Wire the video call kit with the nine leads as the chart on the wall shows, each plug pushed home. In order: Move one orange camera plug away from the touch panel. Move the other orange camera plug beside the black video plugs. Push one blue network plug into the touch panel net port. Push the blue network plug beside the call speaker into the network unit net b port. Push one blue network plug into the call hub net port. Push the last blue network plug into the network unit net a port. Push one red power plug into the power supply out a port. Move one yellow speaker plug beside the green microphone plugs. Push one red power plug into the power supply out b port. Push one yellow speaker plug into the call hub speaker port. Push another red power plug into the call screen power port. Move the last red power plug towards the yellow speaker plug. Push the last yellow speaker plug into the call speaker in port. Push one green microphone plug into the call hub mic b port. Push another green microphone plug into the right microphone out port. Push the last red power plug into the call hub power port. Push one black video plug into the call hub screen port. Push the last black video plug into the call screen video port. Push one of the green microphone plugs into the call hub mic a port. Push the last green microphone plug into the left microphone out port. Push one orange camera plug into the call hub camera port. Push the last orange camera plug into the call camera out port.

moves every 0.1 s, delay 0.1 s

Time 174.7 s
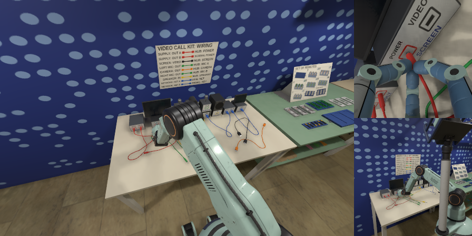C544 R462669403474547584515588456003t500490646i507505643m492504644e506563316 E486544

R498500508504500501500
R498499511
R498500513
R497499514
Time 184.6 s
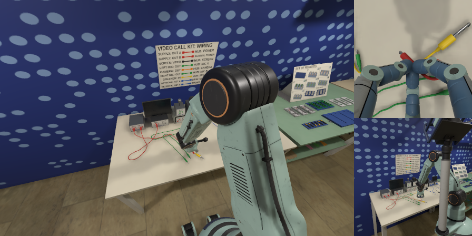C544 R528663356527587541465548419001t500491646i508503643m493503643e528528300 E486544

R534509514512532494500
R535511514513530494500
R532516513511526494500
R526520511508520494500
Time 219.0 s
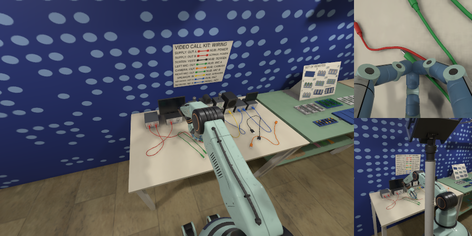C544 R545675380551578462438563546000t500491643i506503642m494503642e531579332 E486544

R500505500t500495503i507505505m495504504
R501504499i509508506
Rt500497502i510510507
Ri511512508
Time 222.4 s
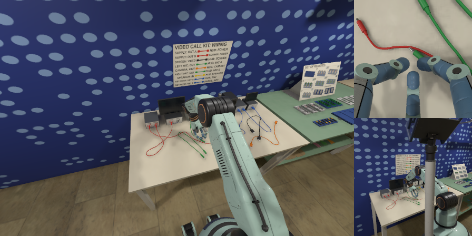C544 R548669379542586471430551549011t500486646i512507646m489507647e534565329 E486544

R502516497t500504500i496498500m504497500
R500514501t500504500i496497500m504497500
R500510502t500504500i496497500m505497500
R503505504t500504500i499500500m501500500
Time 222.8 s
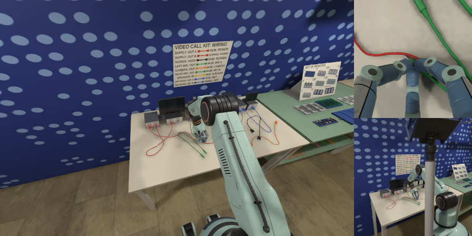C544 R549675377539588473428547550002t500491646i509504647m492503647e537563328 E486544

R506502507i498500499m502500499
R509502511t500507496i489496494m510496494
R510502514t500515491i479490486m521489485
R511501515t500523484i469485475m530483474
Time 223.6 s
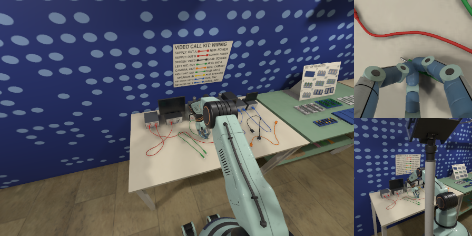C544 R556676386539588472428547550000t500495645i509501646m493503647e540571332 E486544

hold
hold
hold
R501494500t500512492i478491485m522488484
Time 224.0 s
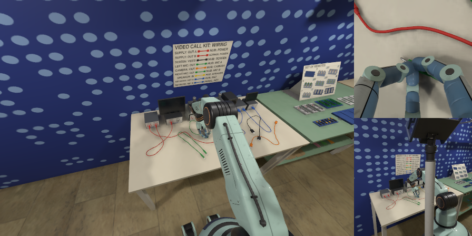C544 R556676387539588473428547550000t500495645i509501646m493503647e541572332 E486544

R499487501500500499500t500503497i488497493m510495492
R493483504497500496500t500491500i501505498m496503498
R486483507494500492500t500488502i506507500m491506500
R483484509493500490500t500490502i507509501m491507501
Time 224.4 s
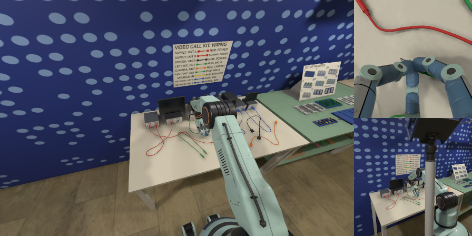C544 R555670389542586470430552549003t500490644i510503645m492504645e539572332 E486544

R483485508493500490500
R489490504496500493500i503502501m497502501
R496497501
Ri500499500m500499500
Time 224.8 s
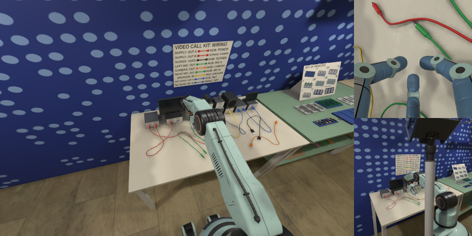C544 R549664391552578465436563545021t500482647i516510647m484510647e534583334 E486544

hold
R500501498
R502505487499502500500
R504509476499504500500
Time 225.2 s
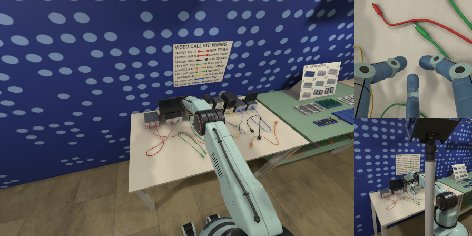C544 R549665390552578464436563545020t500482647i516509647m484509647e533583334 E486544

R505512474500504500500
R504514478500504501500
R502517486500505501500
R501518494500504500500
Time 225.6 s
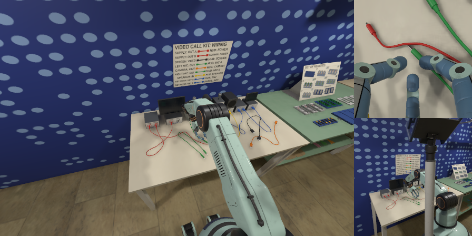C544 R551671380549578461439563548020t500482647i516509647m484509647e534575332 E486544

R500516499499502500500
R499512500
R500506500
hold
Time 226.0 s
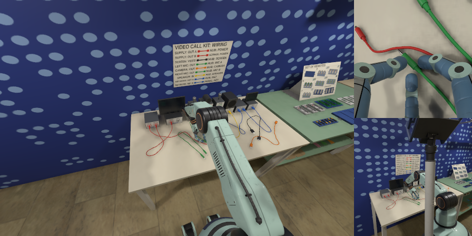C544 R551676379548577459441563550018t500482647i515506646m484506646e535580333 E486544

Ri500503501m500504501
Ri500504501m500505501
Rt500504500i492498500m509498500
Ri484494491m516494491
Ri487494492m513494492
Ri491496493m509496493
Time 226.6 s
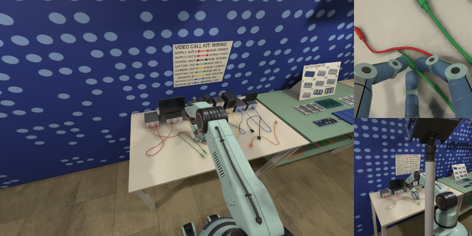C544 R551677379548578459440563550007t500485647i509504645m491504645e535580333 E486544

Ri493499497m508500497
Rt500502500i493500497m508500497
hold
Rt500502499
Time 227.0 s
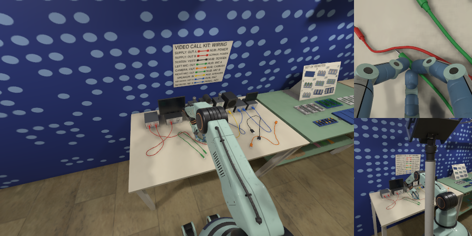C544 R551677379548577459440563550004t500486647i508502643m493502643e535580333 E486544

Rt500502499i492499496
hold
hold
R499494500
R499487500
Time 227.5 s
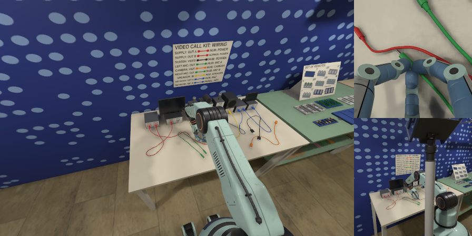C544 R551676379548577459440563550003t500488646i508503643m493502643e535580333 E486544

R500479500
R501474500
R501482500
R500494500
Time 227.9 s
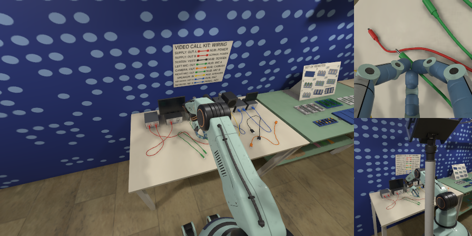C544 R551667379548578459440563550003t500488646i508503643m493502643e535574332 E486544

hold
hold
hold
R509492502502495499500
R519484504505488497500
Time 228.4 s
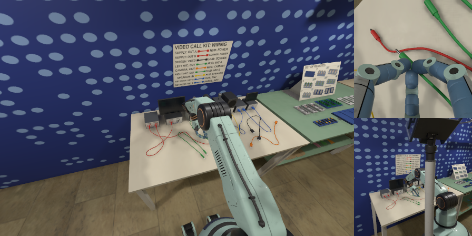C544 R551667379548578459440563550003t500488646i508503643m493502643e535573332 E486544

R527483506505479496500
R532488507504472496500
R532490508503468496500
R529490508502466497500
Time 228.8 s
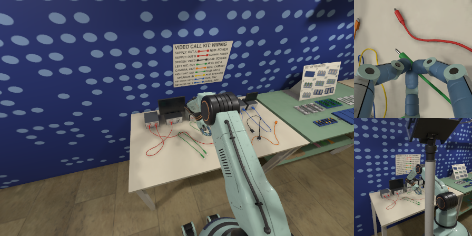C544 R563661382561577480431563535002t500488646i508503643m493502643e537559327 E486544

R526491508501466498500
R525491508500466500500
R525491509499467501500
R526490510498467501500
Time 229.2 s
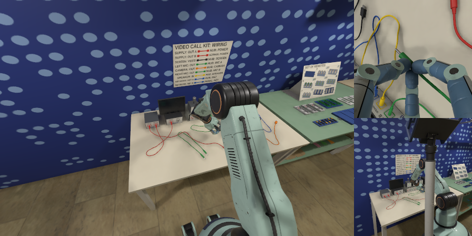C544 R575657387564576514424565498002t500488646i507503643m493502643e542546319 E486544

R526491511498466502500
R526492511498467503500
R525491511498468503500
R523490513499470502500
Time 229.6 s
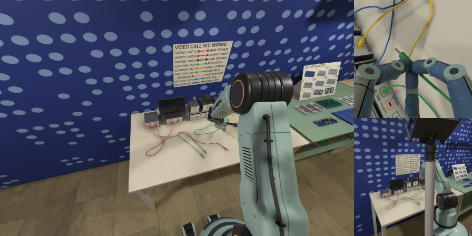C544 R586653392548578540433562459002t500488646i507503643m493502643e552536313 E486544

R519492513499474501500
R516493514500478502500
R515492521502482507500
R514490527504484511500
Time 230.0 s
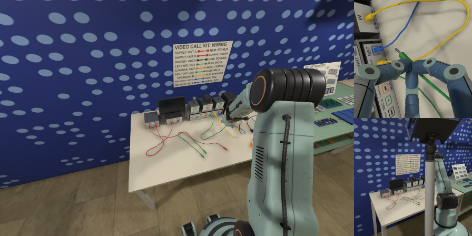C544 R593650398527580554453559435002t500488646i507503643m493502643e562534310 E486544

R510491528502480506500
R505492529500474499500
R500494530500470495500
R496495532500469493500
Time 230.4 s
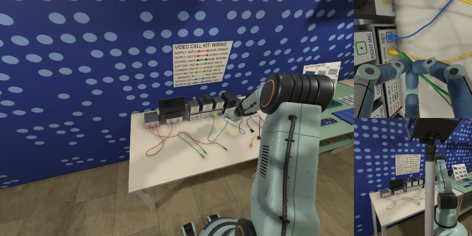C544 R597646410502581559472557423002t500488646i507503643m493503643e571538312 E486544

R495498536500469491500
R495501538501472491500
R495505535502482494500
R496508529502493498500
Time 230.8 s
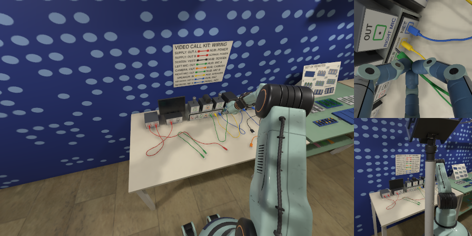C544 R594646424486582556516557420002t500488646i507503643m493503643e575550320 E486544

R497506517
R499502506501500500500
hold
hold
